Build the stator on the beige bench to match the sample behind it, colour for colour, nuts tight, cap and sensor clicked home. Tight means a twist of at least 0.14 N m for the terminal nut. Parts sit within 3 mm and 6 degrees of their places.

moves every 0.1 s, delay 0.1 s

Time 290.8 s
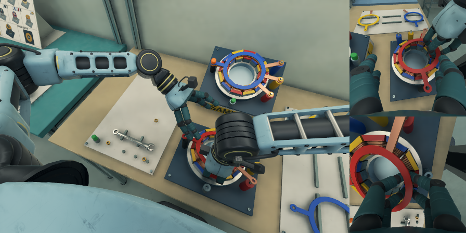C556 R532619286504600506463507407000t518494629i519504628m481505631r481495630e601539270 L525603318571558459450500413112t518566631i519434631m481434631r481566631e414557317

R501500498t500495502i500506503m500499500r500501501
R502500498t500504498i500491496m500486493r500512494
Rt500513493i500478487m500473483r500525484
R503500498t500522487i500469477m500464473r500535473
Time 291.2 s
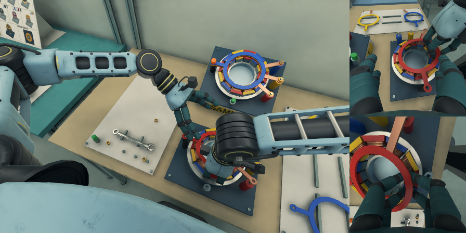C556 R532619286504600506463507407000t518493629i519505629m481505631r481495631e601539270 L525603318571558459450500413112t518566631i519434631m481434631r481566631e414557318

R502501498m500465473r500534474
R502502498t500520488
R501503498
hold
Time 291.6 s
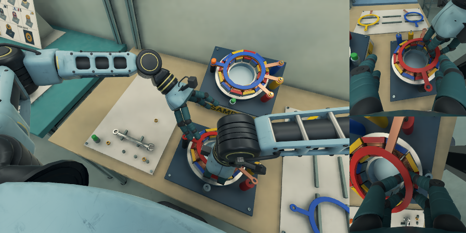C556 R533619286504600506463507407000t518494629i519504629m481505631r481495630e601539269 L525603318571558459450500413112t518566631i519434631m481434631r481566631e414557317

R500502499
hold
hold
hold
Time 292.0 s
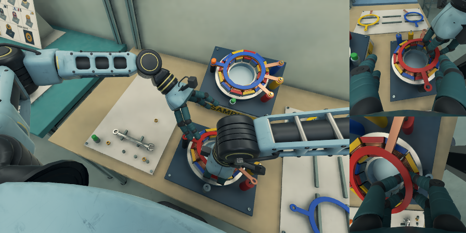C556 R533620286504600506463507407000t518494629i519504629m481505631r481495630e601540270 L525603318571558459450500413112t518566631i519434631m481434631r481566631e414557318

R500499499500500501500
R500498499500500503500
R500497499500500505500
R501497498500500506500
R501497498501500507500
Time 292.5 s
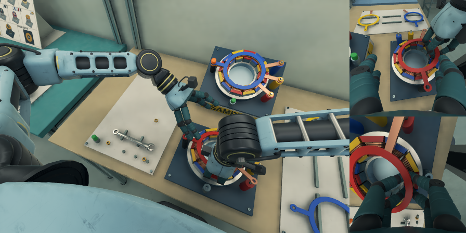C556 R533619286501600506463506407000t518494629i519504629m481505631r481495630e603540268 L525603318571558459450500413112t518566631i519434631m481434631r481566631e414557317

R500496498501500507500
R500496499500500506500
R500497499500500505500
R500498499
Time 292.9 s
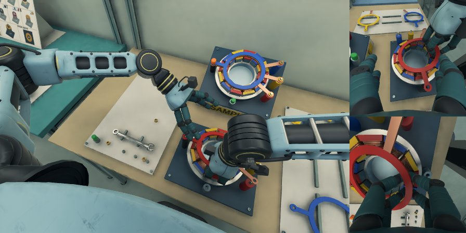C556 R532619286495600506463504407000t518494629i519504629m481505631r481495630e606541266 L525603318571558459450500413112t518566631i519434631m481434631r481566631e413557318

R500499499500500502500
hold
hold
hold
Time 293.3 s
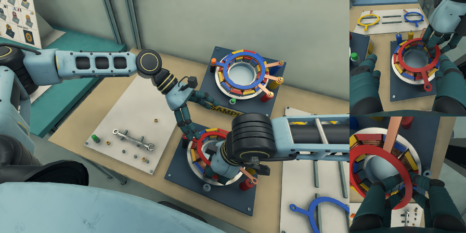C556 R532618286492600506463503407000t518494629i519504629m481505631r481495630e607541264 L525603318571558459450500413112t518566631i519434631m481434631r481566631e413557318

R500499499
R499498499501501501500
R499498500
R499498500501501502500
hold
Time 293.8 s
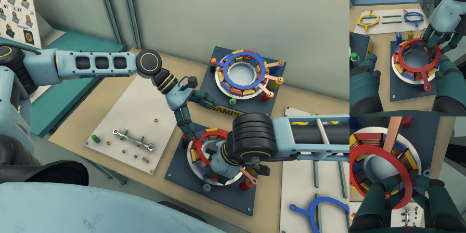C556 R532618286491599507462503408000t518494629i519504629m481505631r481495630e608541264 L525603318571558459450500413112t518566631i519434631m481434631r481566631e414557318

Rt500515492i500477485m500472481r500528482
Rt500510496i500485492m500480488r500520489
Rt500507497i500488494m500483491r500516491
Rt500509496i500486492m500481489r500518489
Rt500512494i500482489m500477486r500522486
Rt500515491i500477485m500472481r500527482
R501501499t500517490i500474482m500469478r500530479
R501503499t501519488i500472479m500467475r500533476
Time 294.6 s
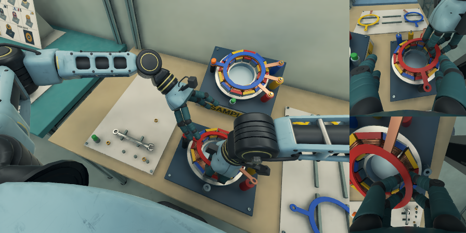C556 R532618286490599507462503408000t518494629i519504629m481505631r481495630e608541264 L525603318571558459450500413112t518566631i519434631m481434631r481566631e414557318

R500504499t501518490i500473481m500468477r500531478
R500505499t500512494i500480488m500475484r500524485
R500504499500500499500t500507497i500488493m500483490r500516491
R500503499499500498500
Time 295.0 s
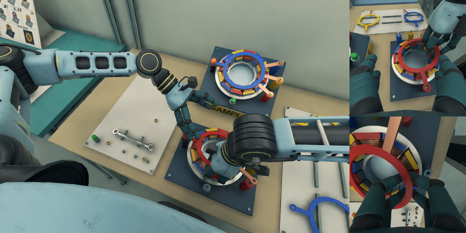C556 R532619286490599507462502408000t519494629i519504629m481505631r481495630e608542264 L525603318571558459450500413112t518566631i519434631m481434631r481566631e413557318

R500502498499500497500t500510495i500484491m500479487r500520488
R500502498t500513493i500480488m500475484r500524485
R500502498499500497500t500515491i500477485m500472481r500527482
R500502499t500510495i500484491m500479488r500520489
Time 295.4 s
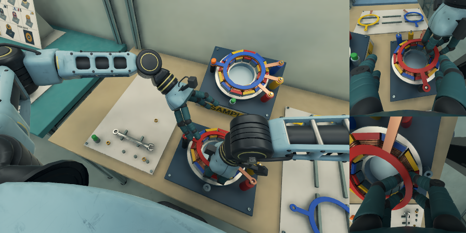C556 R532620286493600506462503408000t518494629i519505629m481505631r481495630e606542265 L525603318571558459450500413112t518566631i519434631m481434631r481566631e414557317

Rt500507497i500487493m500483490r500517491
R500500499500501499500
hold
hold
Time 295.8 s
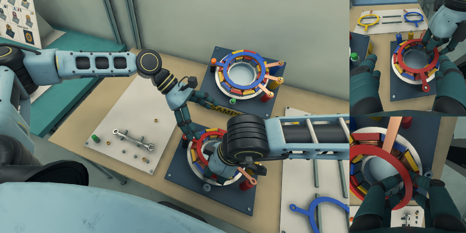C556 R532620286495600505461503408000t518494629i519505629m481505631r481495630e605542266 L525603318571558459450500413112t518566631i519434631m481434631r481566631e414557318

R501500499500500500500
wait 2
Rr500517491
Rt500505498i500491496m500487494r500512494
Rt500499500i500501500m500498498r500501498
Rt500495502i500506502m500506500r500494500
Rt500495502i500507502m500506500
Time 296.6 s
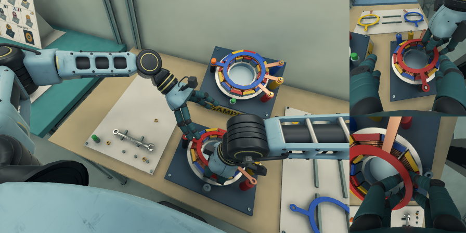C556 R532620286495600505461503408000t518493629i519506629m481506631r481494630e606542266 L525603318571558459450500413112t518566631i519434631m481434631r481566631e414557318

R500500498r500495501
Rt500494502i500508502m500504501r500496501
Rt500494501m500503500
Rt500494501i500508501r500498500
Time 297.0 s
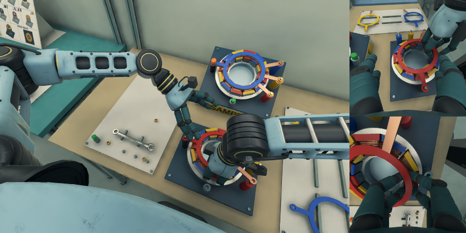C556 R532620286495600505461503408005t518489631i519510630m481512631r481488631e606542266 L525603318571558459450500413112t518566631i519434631m481434631r481566631e414557318

R500501499t500495501
Rt500496501i500506502
Ri500505502
Rm500499500
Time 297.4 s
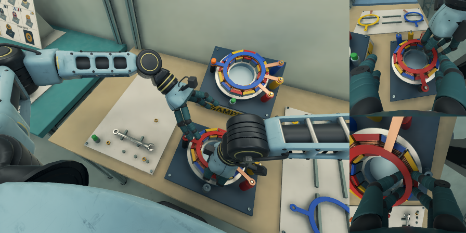C556 R532620286495600505461503408013t518486631i519514631m481514631r481486631e605542266 L525603318571558459450500413112t518566631i519434631m481434631r481566631e414557318

Rt501500500
Rt500502500
Rt500503499i500503502
hold
R500501499t500498500i500507502m500504500r500496500
R500500499t500497500i500508501
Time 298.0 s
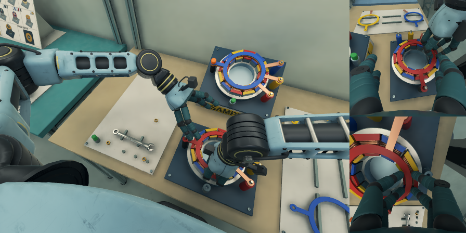C556 R532620286495600505461502408012t519486631i519514631m481514631r481486631e605542266 L525603318571558459450500413112t518566631i519434631m481434631r481566631e414557318

R500498499t500496500i500509501m500504500r500496500
R500493499i500509501
R500488499
R500484499i500499500
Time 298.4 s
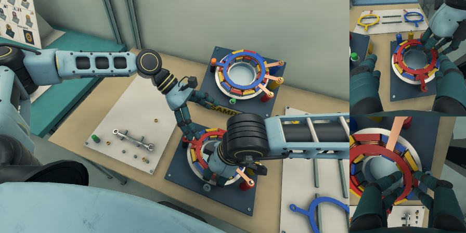C556 R532619286495600505461502408024t519482631i519522632m481518631r481482631e606541266 L525603318571558459450500413112t518566631i519434631m481434631r481566631e413557317

R501483499i500496499e501489497
R501488499i500495499
hold
R500497499
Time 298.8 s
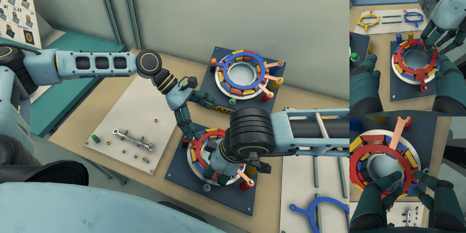C556 R532615286495600505461503408022t519482631i519520631m481518631r481482631e606539265 L525603318571558459450500413112t518566631i519434631m481434631r481566631e414557318

hold
hold
hold
R505496500
R511493502
